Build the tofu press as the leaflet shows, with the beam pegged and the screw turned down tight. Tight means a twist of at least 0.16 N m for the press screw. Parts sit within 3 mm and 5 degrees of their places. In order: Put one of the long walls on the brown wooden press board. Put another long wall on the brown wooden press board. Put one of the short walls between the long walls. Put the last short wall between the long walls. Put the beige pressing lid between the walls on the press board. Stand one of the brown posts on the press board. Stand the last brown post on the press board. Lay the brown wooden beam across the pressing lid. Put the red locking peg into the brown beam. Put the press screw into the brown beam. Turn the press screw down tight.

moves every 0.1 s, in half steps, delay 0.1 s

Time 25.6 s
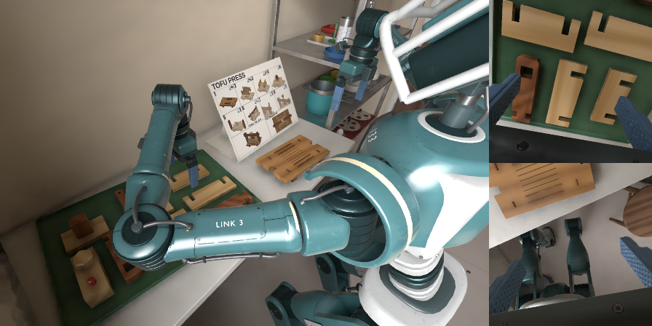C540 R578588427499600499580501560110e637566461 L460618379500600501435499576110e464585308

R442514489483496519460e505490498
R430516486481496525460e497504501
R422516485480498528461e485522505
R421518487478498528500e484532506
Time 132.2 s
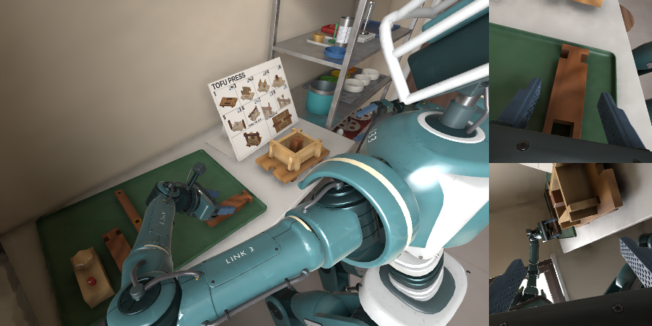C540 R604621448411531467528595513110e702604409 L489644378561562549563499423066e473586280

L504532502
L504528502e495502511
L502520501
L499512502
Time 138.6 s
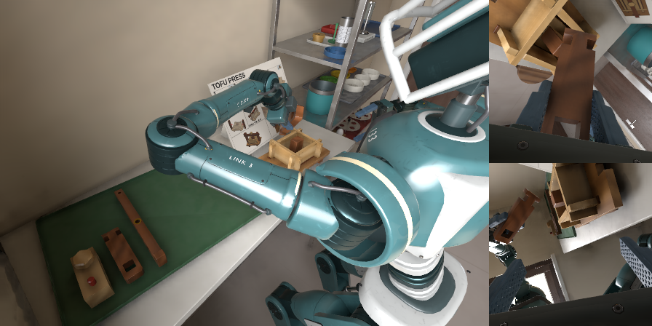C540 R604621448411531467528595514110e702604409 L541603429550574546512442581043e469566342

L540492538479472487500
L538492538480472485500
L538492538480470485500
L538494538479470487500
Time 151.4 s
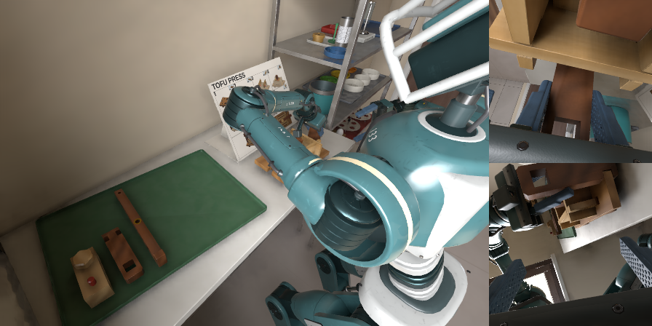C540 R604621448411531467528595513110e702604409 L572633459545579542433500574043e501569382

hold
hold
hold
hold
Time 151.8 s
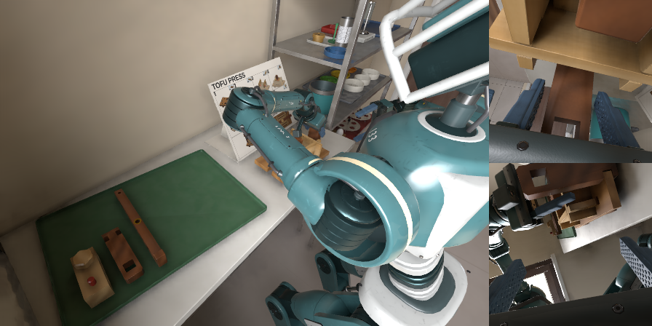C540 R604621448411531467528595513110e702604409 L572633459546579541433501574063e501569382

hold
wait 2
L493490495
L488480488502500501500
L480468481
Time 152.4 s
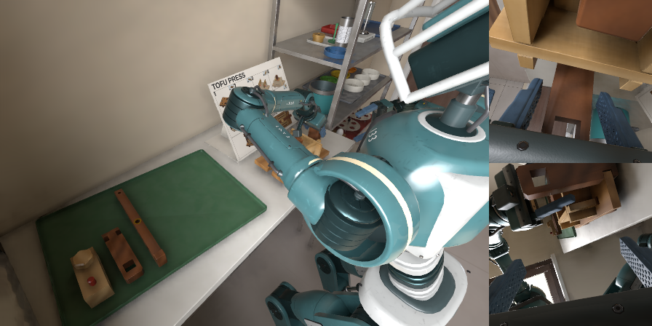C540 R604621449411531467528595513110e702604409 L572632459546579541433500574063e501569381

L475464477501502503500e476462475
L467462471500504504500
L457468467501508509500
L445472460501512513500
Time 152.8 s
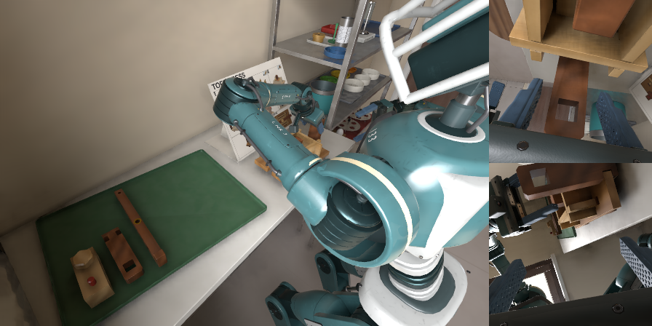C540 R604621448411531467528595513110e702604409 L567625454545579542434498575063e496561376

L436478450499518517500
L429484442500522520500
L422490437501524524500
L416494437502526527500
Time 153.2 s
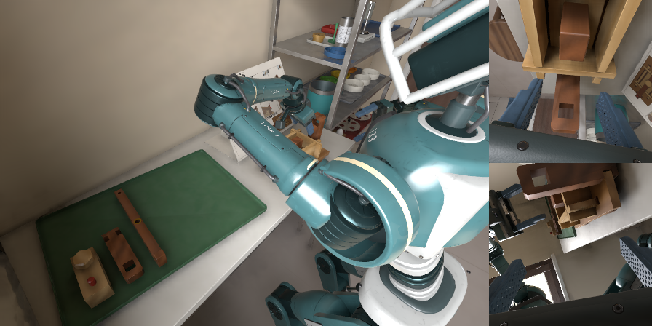C540 R604621448411531467528595513110e702604409 L554620443540584537444490582063e486557366

L410494434501528529500
L413492433501528529500
L416492432501528529500
L411494433501528529500
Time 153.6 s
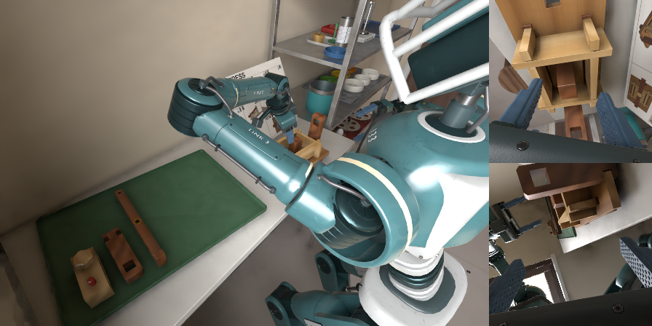C540 R604621448411531467528595513110e702604409 L535618429529590532464480591063e478553352

L406496435501528529500
L406496435500526526500
L410494434500526526500
L411496433502526527500e484500420
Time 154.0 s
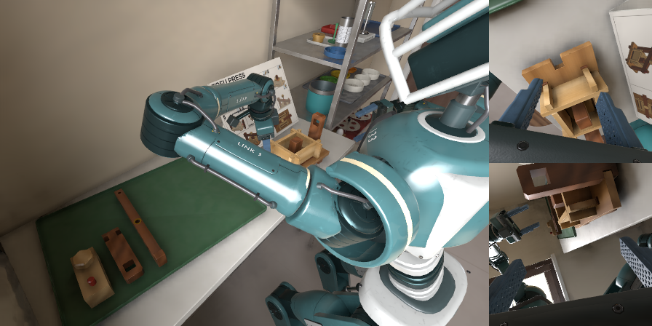C540 R604621448411531467528595513110e702604409 L516616415516595528488474596063e471553336

L410500434502524527493
L412506435501522524500
R500500500 L411512433499522523500
L412516431500522522500
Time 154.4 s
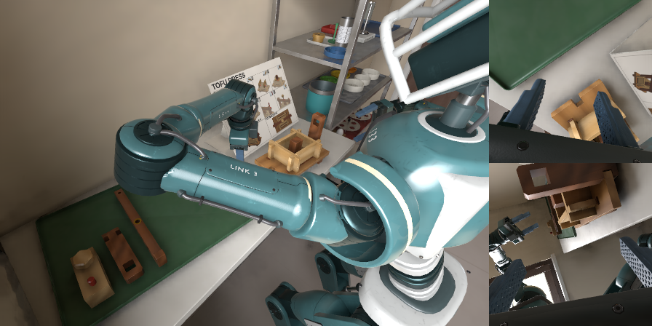C540 R604621448411531467528595513110e702604409 L498616400503596528511472596056e467555317

L413522429502520522500
L416520430502520522500e508540408
L416518430500520522500e514542408
L416520432500520520500e520552411
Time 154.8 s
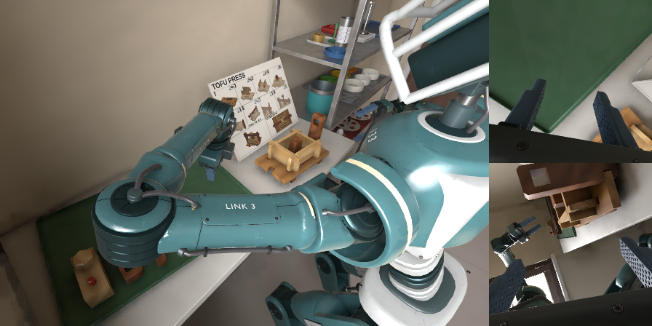C540 R604621448411531467528595513110e702604409 L479620385492595529530475592056e468564296

L413522433502520520500e526556416
L415522434502520522500
L415518434502520522500
L417518435500520522500
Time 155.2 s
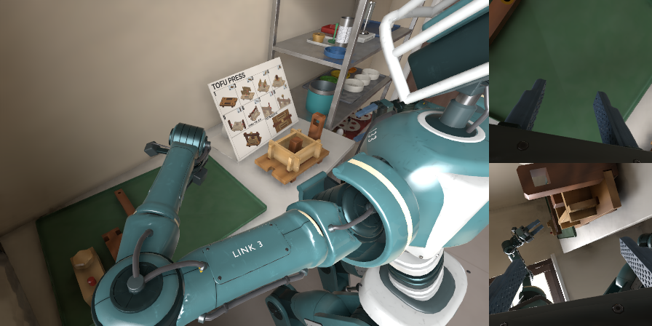C540 R604621448411531467528595513110e702604409 L459625368481593532549481585056e476578274

L417520435500520522500
L419520434500520522500e543548449
L421516435502520520500
L418514436502520520500
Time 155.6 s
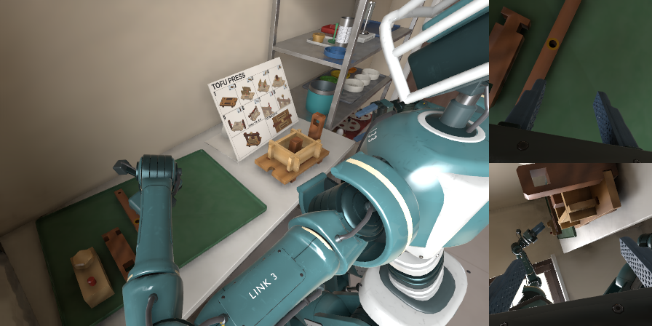C540 R604621448411531467528595513110e702604409 L444629356473590535562488578056e483586265

L418516436500520522500
L430512445501518518500
L450508460501512513500e519518486
L472504480501506509500
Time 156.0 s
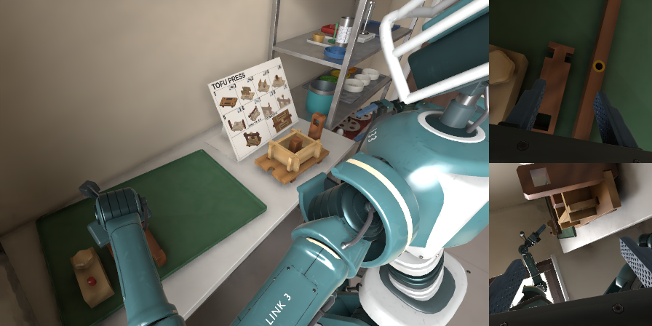C540 R604621448411531467528595513110e702604409 L428632342467585541573497568056e490591259

hold
hold
hold
L500500500
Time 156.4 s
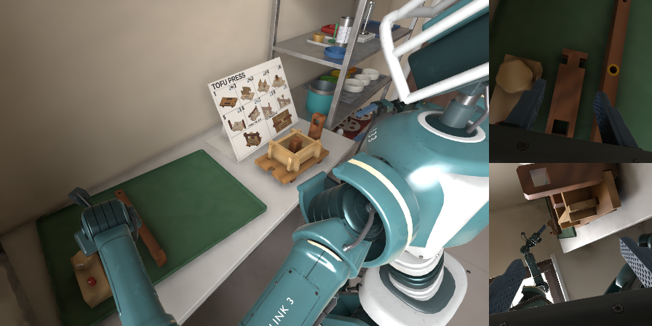C540 R604621448411531467528595513110e702604409 L424632339464584542575499566056e491593258

L500502500
L503510499
L504522500
L504534500
L503544499
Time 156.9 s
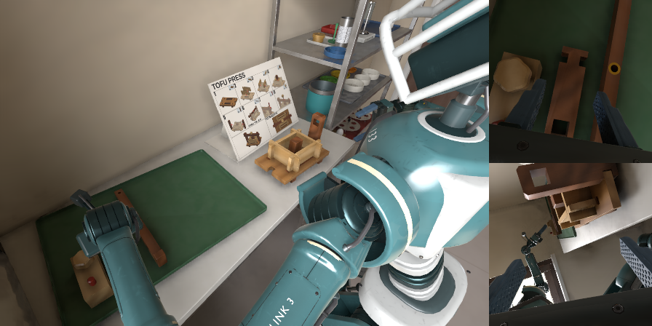C540 R604621448411531467528595513110e702604409 L424634339464584542575499566056e491593258

L502544496
L502540496
L501536498
L500534500e492480503
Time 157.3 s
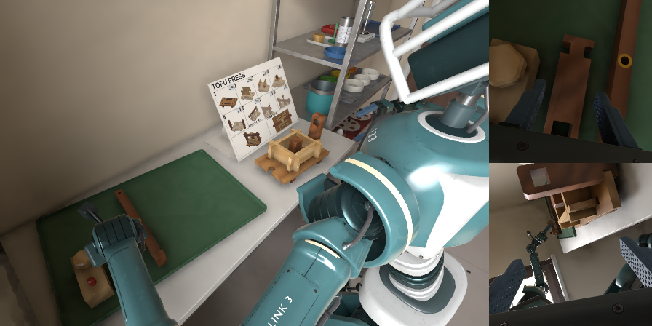C540 R604621448411531467528595513110e702604409 L425643339464584542575499566056e492592257

L501532498e493476501
L503528499e491484505
L501520498e494490504
L500514500
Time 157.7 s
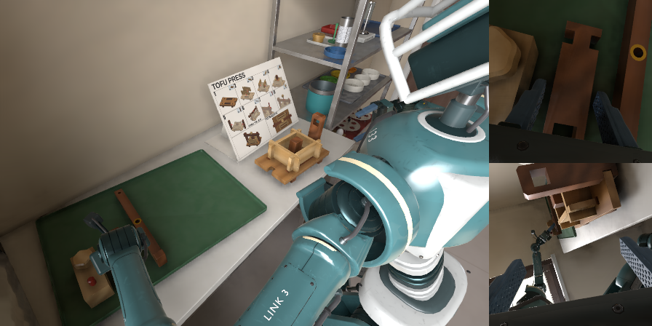C540 R604621448411531467528595513110e702604409 L425650339464584542575499566056e490589258

hold
hold
hold
L500500500498500499460
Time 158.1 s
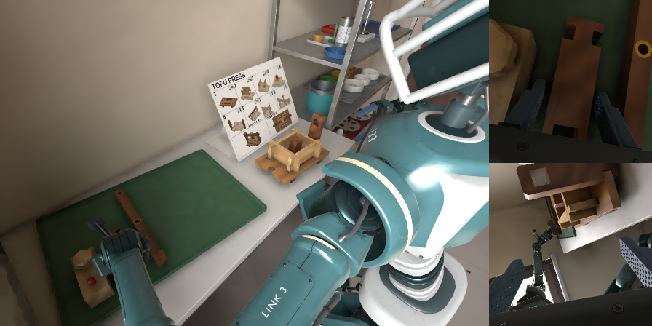C540 R604621448411531467528595513110e702604409 L425652339464584542575499566056e490588258

L500500500498500499460
L500500500500500500460
L500500500500500500460
L500502500500500500490
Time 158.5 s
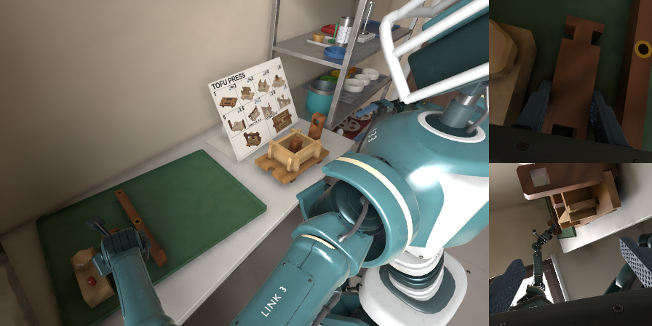C540 R604621448411531467528595513110e702604409 L425652339465584541575499566043e490588258

L500502500500500500490
L500502500500500500490
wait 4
L500494500
L500488500
L500478500
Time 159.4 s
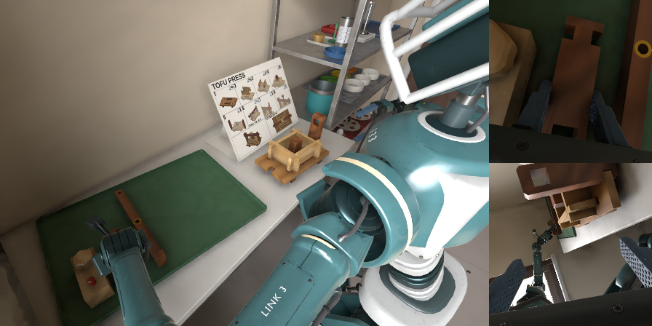C540 R604621448411531467528595513110e702604409 L425652339465584541575499566043e490588258

L500474500
L500466500
L502460501
L504450502500498500500
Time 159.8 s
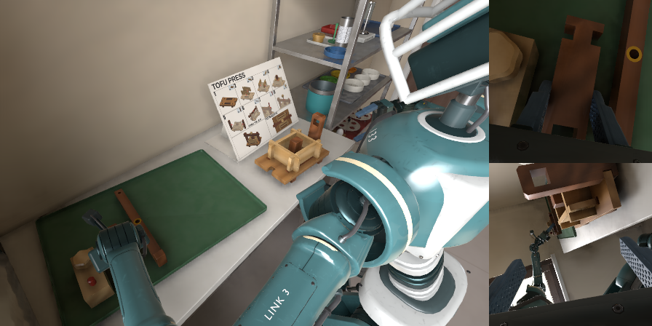C540 R604621448411531467528595513110e702604409 L425647339465584541575499566043e491588258

L507444503501496498500
L513448510500494494500
L520458515500492489500
L529472523498490484500
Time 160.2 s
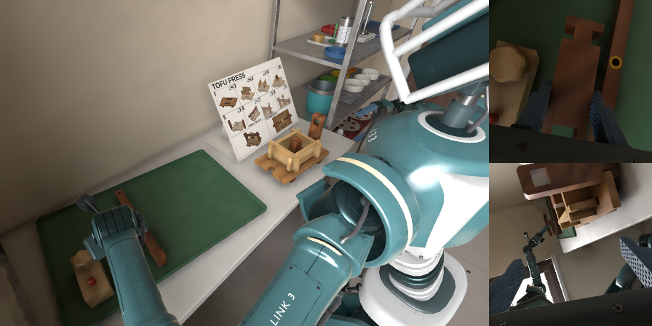C540 R604621448411531467528595513110e702604409 L427636339465585540573498568043e491588257

L538484529498486480500
L546490534498482478500e475492524
L550492536497480475500e474492526
L550492536498478473500
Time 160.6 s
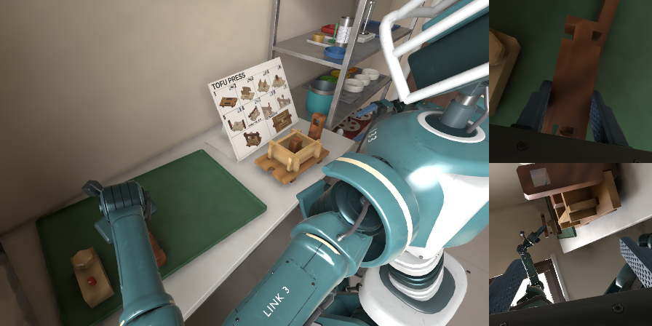C540 R604621448411531467528595514110e702604409 L435631345474589536565489575043e487586260

L552492537499480471500
L552492537498480473500
L552492537498480473500
L554494538498478473500
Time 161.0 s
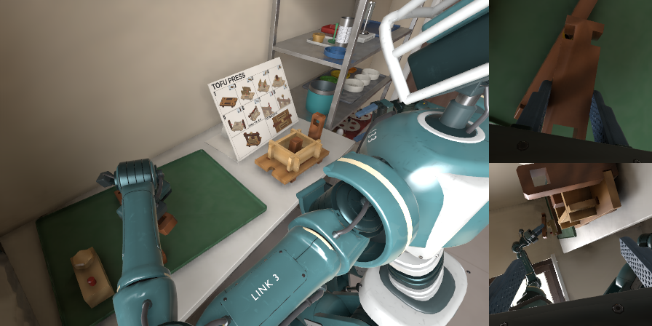C540 R604621448411531467528595513110e702604409 L445630353486594532549478584043e482583266

L554494538498480473500
L555494540498480473500
L555492540498480473500
L554492538498480473500
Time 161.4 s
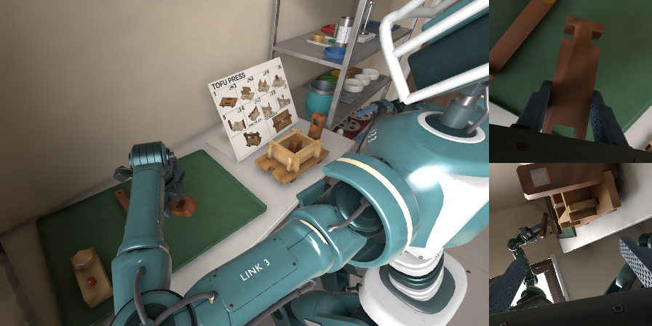C540 R604621448411531467528595513110e702604409 L457628362501595530530471591043e476579273

L553492539498478473500
L550492540498478473500
L550490540500480474500e487484531
L551490539500480474500e488482530
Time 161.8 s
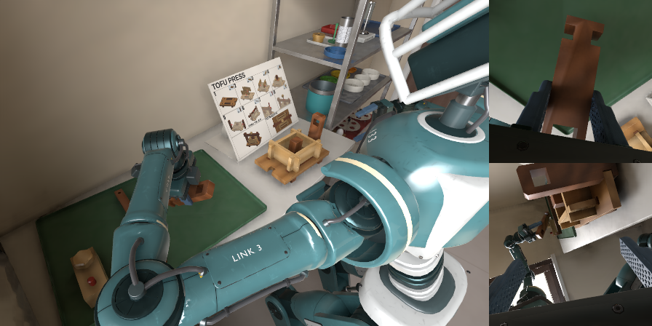C540 R604621448411531467528595513110e702604409 L468627370515594530509469595043e472576280

L554488538498480473500
L554490538498480473500
L551490539498480473500
L549490538498480473500
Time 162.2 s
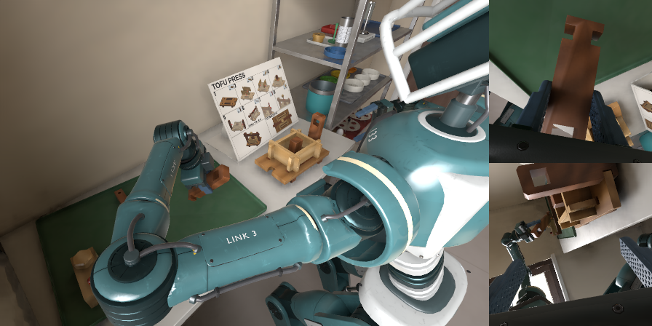C540 R604621448411531467528595513110e702604409 L479625379528590532488470595043e469573287

L548490540498478473500
L548488542500480474500
L551488543500480474500e493488527
L552488541498478473500
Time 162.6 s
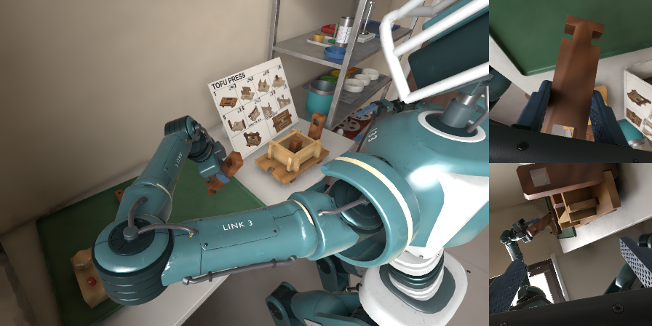C540 R604621448411531467528595513110e702604409 L490623388540584537469475592043e467572293

L552488541498478473500
L551488539499480471500
L550488540501480472500
L548488540499480476500
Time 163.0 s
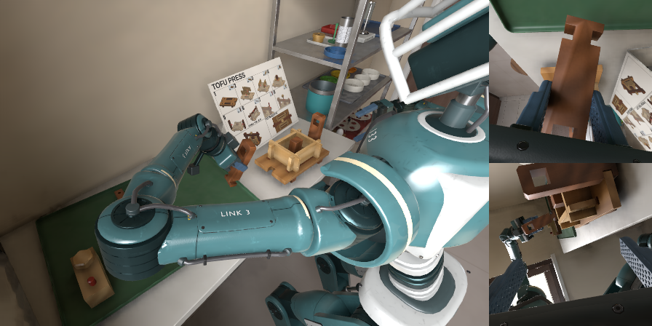C540 R604621448411531467528595513110e702604409 L501620397550575543450484585043e466571300

L547490539499480476500
L545498538498484478500
L542508535499488482500
L540522534500490489500
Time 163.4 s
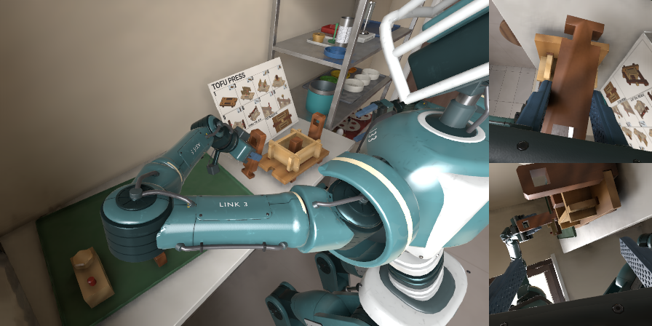C540 R604621448411531467528595513110e702604409 L511619405556566550437495577043e465571306

L537532531500494494500
L533538529500496496500
L528538527
L525538519e502504538
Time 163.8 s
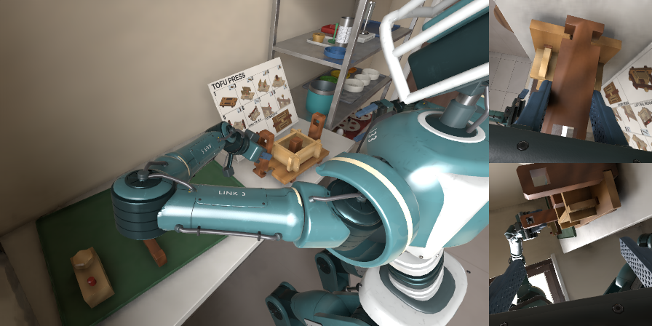C540 R604621448411531467528595513110e702604409 L519625413558562553433499574043e464572315

L516530513e502502527
L508516508e502502516
L503504503e500500506
Le499498502
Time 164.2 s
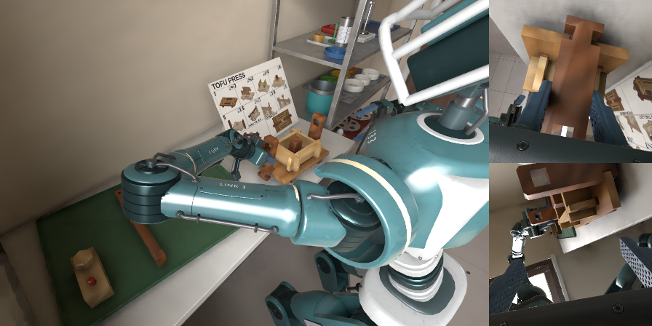C540 R604621449411531467528595514110e702605409 L523631416558562553433500574043e464573322

hold
L500502500
L502504501
L503506503
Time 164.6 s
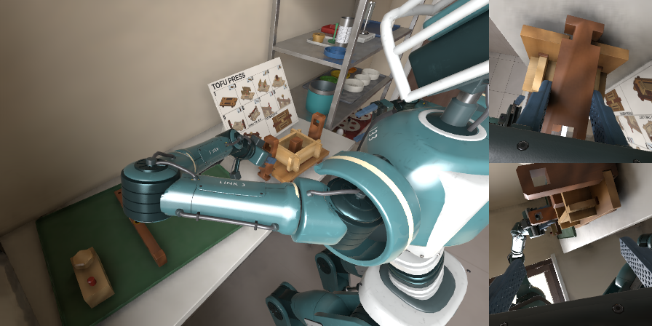C540 R604621448411531467528595513110e702603409 L523632416557562553432500574043e464573322

L503506503
hold
hold
hold
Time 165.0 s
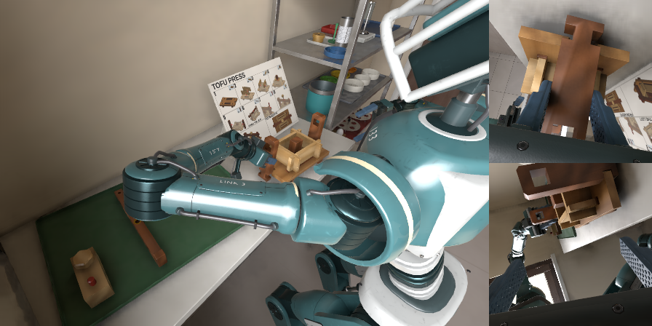C540 R604621448411531467528595513110e702603409 L524633417557562553432500574043e464573323

L502500501
L504500502
L506500502
L506498502
L506498502500502500500
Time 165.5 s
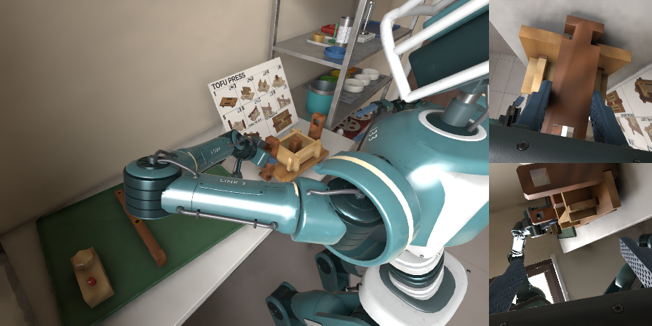C540 R604621448411531467528595513110e702603409 L524633417557562553433500574043e464573324

L506500502
L503500503
L503500503
hold
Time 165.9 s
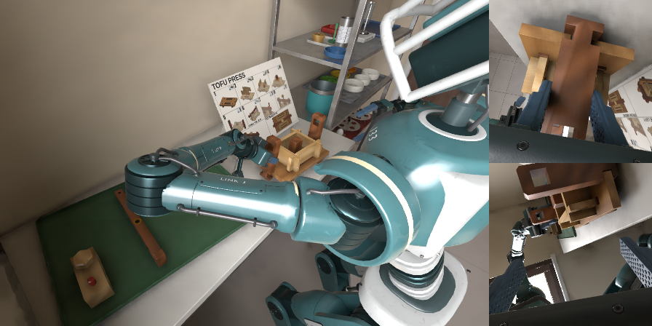C540 R604621448411531467528595513110e702603409 L525633418558562552433500574043e464573325

hold
L502498501501500498500
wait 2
L502500501
hold
L502502501
L502504501
hold
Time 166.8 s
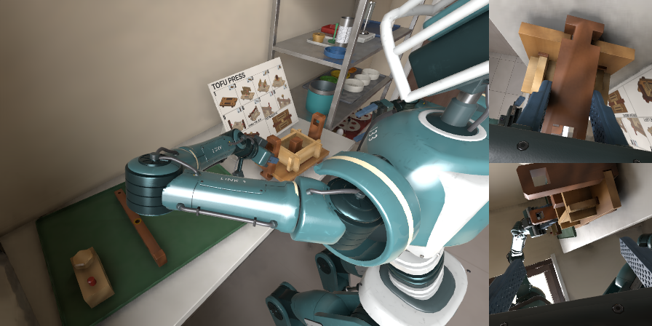C540 R604621448411531467528595514110e702603409 L525633418558562552433500574043e464573325

L502504501
hold
L499502502
L497502501
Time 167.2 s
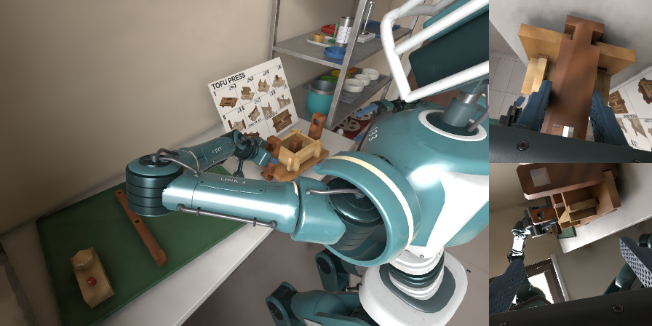C540 R604621448411531467528595513110e702603409 L526633418558562552433500574043e464574325

hold
hold
hold
L500502500500500500500
L500502500501500498500
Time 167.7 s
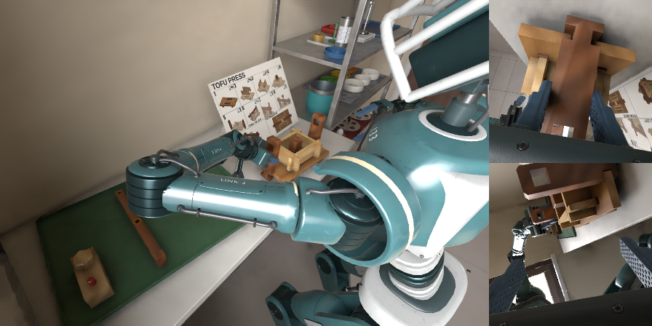C540 R604621448411531467528595513110e702603409 L526633418559562552433500574043e464574325

hold
L497502501503500499500
L497502501503500497500
L497500501503498497500
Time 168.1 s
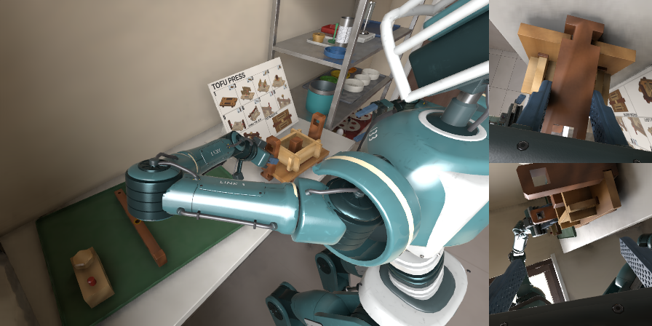C540 R604621448411531467528595513110e702603409 L525633418560560553433500575043e464575324

R500500500 L500500500503498499500
L500500500503500499500
L501500503503500497500
hold
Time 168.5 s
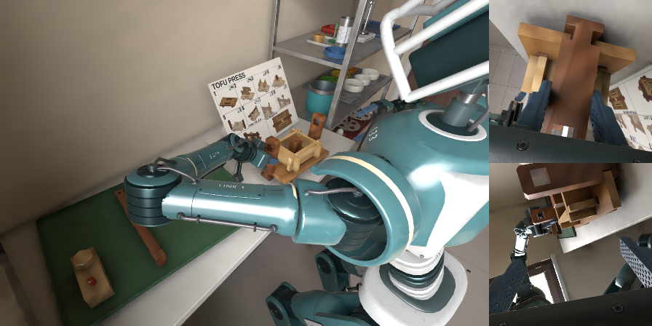C540 R604621448411531467528595513110e702603409 L525633418561558555433500574043e464577323

L503500503501500498500
L503500503503500497500
L505500504
L505500504
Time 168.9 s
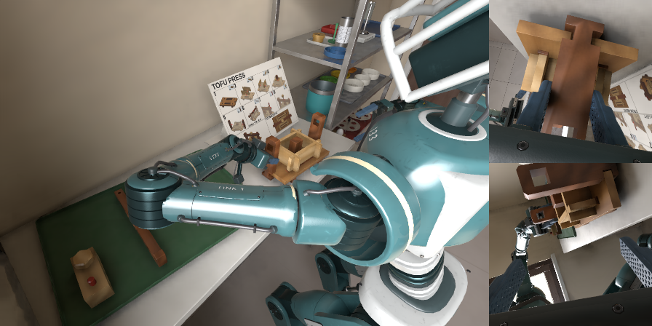C540 R604621448411531467528595513110e702603409 L526633418562556556433500574043e464579323

L506500507
L506502507501500498500
L505502504
L505500504
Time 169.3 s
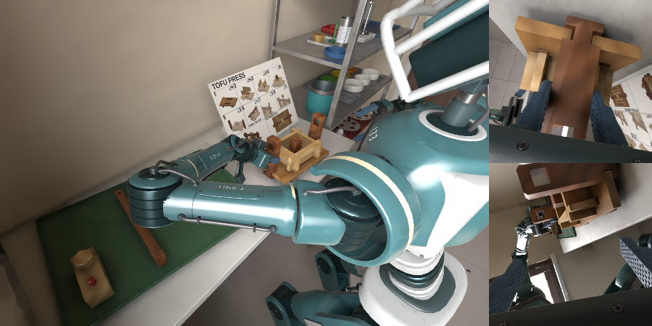C540 R604621448411531467528595513110e702603409 L527633420562555556433501574043e464579324

L507500505
L507500505
L504500502
L502500501
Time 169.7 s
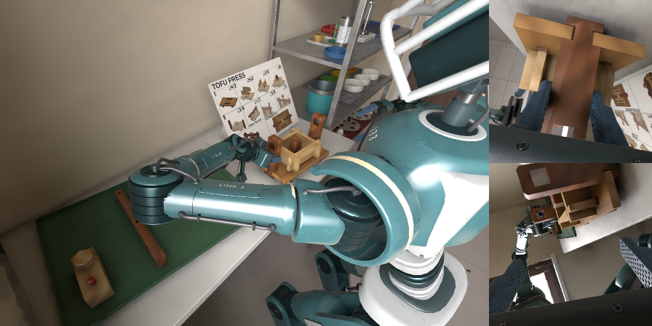C540 R604621448411531467528595513110e702603409 L528633420562555556433500574043e464579325

L502500501
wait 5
L502500501
hold
hold
hold
hold
L503500503
hold
hold
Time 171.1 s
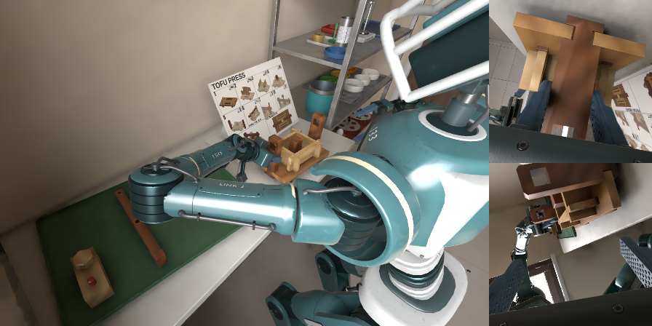C540 R604621448411531467528595514110e702603409 L528633421562555556433500574043e464579326

hold
hold
L503500503501500498521
hold
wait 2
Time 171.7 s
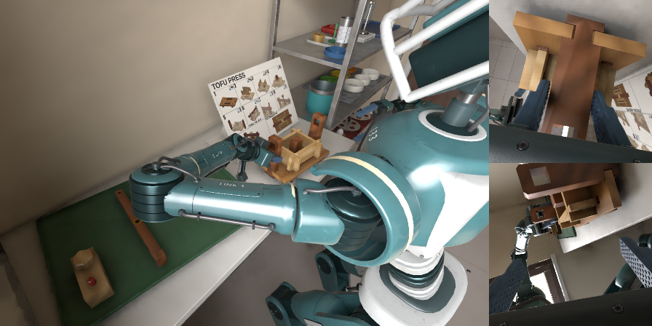C540 R604621448411531467528595513110e702603409 L529633421562555556433501574052e464579327

hold
hold
hold
hold
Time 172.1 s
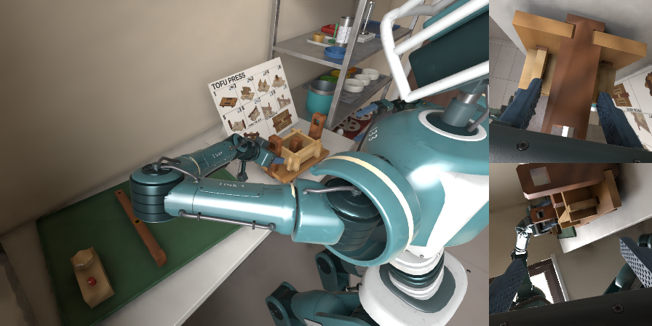C540 R604621448411531467528595513110e702603409 L529633421562555556433501574064e464579326

L490494492
L481488483
L471478475501500503500
L467474471501502503500
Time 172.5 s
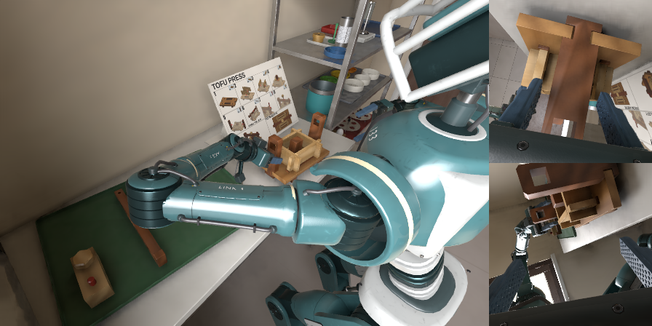C540 R604621448411531467528595513110e702603409 L526632419562555556433501574064e464579324

L464476468500504504500
L463484463500508506500
L460488460500514511500
L458492456501520513500
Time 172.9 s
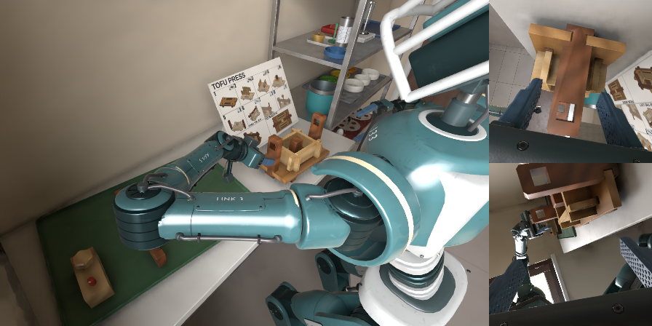C540 R604621448411531467528595513110e702603409 L518627411562557553436498577064e464578313

L457500452501524518500
L455506447502528520500
L452508443502530522500
L451510441502532522500
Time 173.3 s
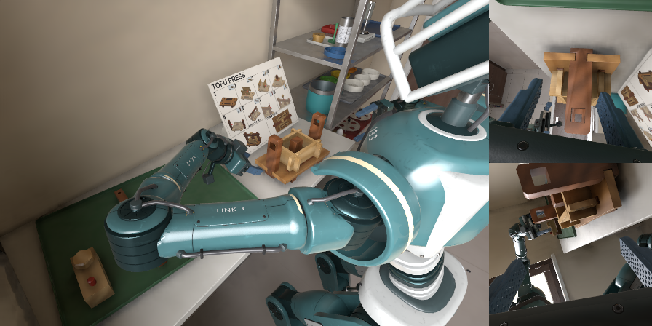C540 R604621448411531467528595513110e702603409 L509627400563565543453489587064e464577305

L451510441501532524500
L451510441501530524500
L450508442502530522500
L450508442502532522482
